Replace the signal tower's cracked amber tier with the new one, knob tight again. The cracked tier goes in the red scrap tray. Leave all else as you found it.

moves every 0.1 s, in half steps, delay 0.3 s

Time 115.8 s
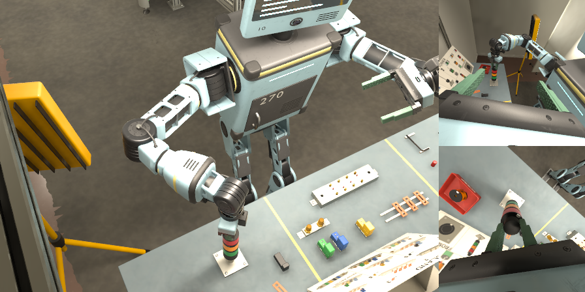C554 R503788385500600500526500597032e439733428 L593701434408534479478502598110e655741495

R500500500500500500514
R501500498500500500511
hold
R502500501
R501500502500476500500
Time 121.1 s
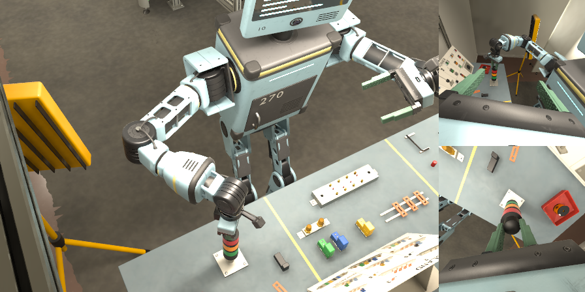C554 R503788385500600500465500406032e439735428 L593701434408534479478502598110e655741495

R501500498500606500500e502494499
R501500498500604500500
R501500498500606500500
R501500498500606500500e499494502
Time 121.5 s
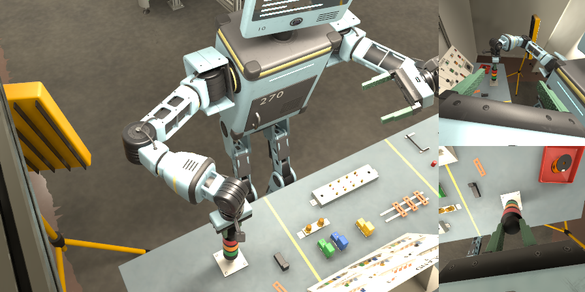C554 R503788385500600500409500460032e439736428 L593701434408534479478502598110e655741495

R501500498500604500500
R501500498500606500500
R501500498500604500500
R500500500500594500500e500496500
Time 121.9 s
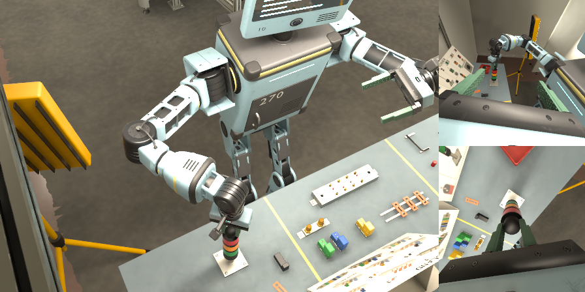C554 R503788385500600500407500538032e439734428 L593701434408534479478502598110e655741495

R500500500500576500500
R500500500500562500500
R500500500500558500500
R500500500500546500500
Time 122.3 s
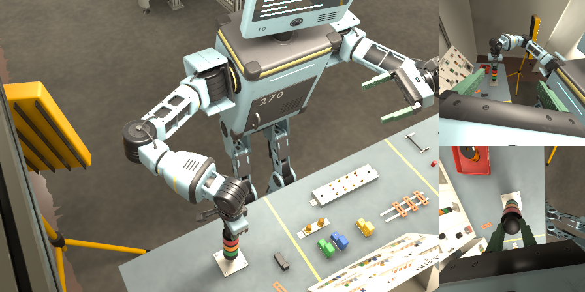C554 R503788385500600500457500590032e439734428 L593701434408534479478502598110e655741495

hold
R500500500500508500500
hold
hold
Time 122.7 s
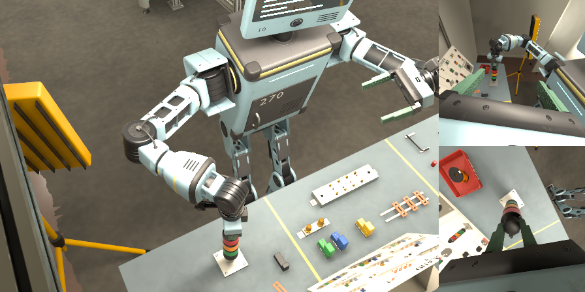C554 R503788385500600500490500600032e439734428 L593701434408534479478502598110e655741495

R500500500500504500518
hold
hold
hold
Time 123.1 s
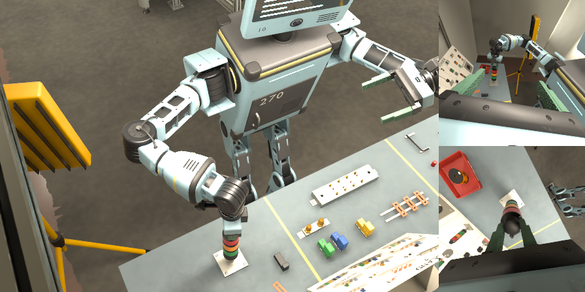C554 R503788385500600500491500600032e439734428 L593701434408534479478502598110e655741495

R500490500500500500500
R500468500
R499452510498480501506
R495448530490446505500e485482514
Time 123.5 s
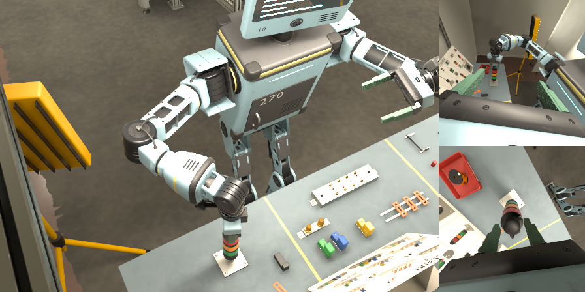C554 R503788385500600500493500600050e439734428 L593701434408534479478502598110e655741495

R489456549484424510510e472486523
R487470563485418514500e467494526
R485486571487418517506
R486494573486418519500
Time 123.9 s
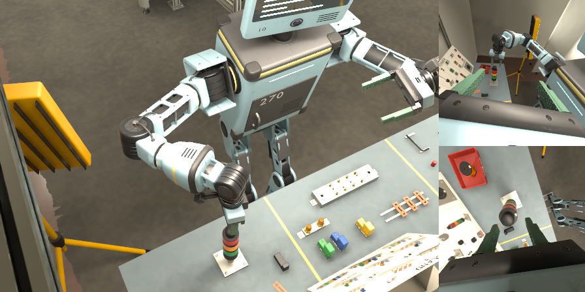C554 R502777389498600494466505594061e438731429 L593701434408534479478502598110e655741495

R487504565490428518503
R492502548493446515500
R495502530497466511500
R498502514500486506500
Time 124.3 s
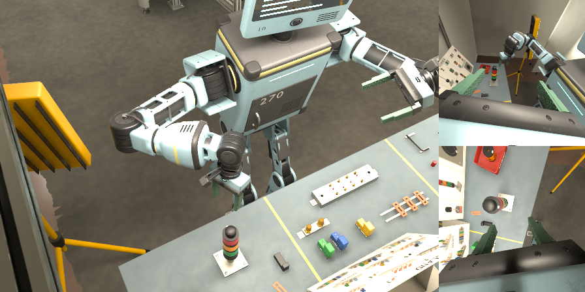C554 R499775404492598480417505555070e430732435 L593701434408534479478502598110e655741495

R499500502
R500500500500500500500
R500500500
hold
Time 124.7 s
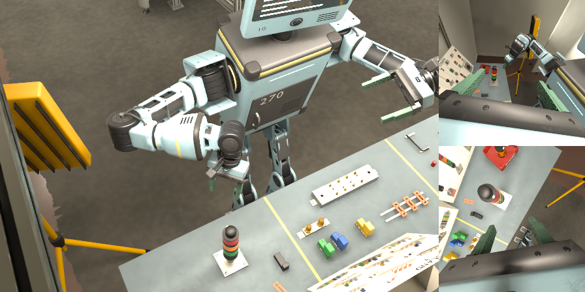C554 R498775410490597476407500536070e428733437 L593701434408534479478502598110e655741495

hold
hold
hold
hold
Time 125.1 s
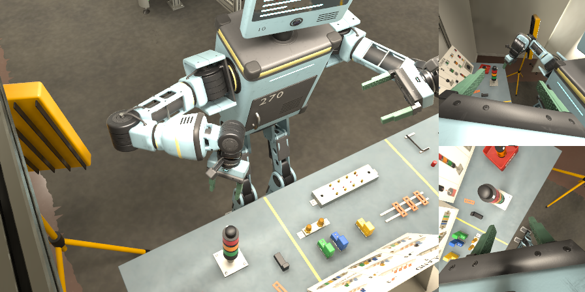C554 R498775410491597476407500536070e428733437 L593701434408534479478502598110e655741495

hold
hold
hold
hold
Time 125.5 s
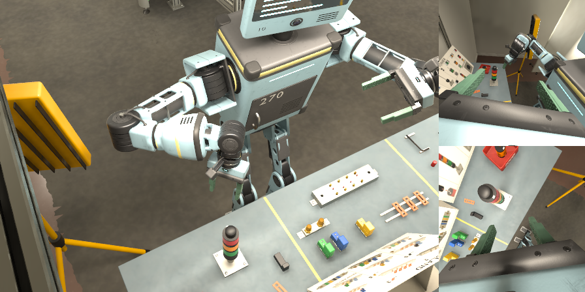C554 R498775410491597476407500536070e428733437 L593701434408534479478502598110e655741495

hold
